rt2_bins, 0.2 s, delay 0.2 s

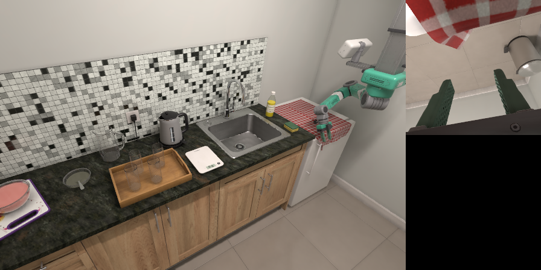R 140 99 874, -52 0 -86, -2 -100 1, 54. Base. Camera -566 1566 1837, 72 -41 -57, -50 -87 -1

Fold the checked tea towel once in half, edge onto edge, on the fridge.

0 128 128 135 128 128 128 129 128 128 128
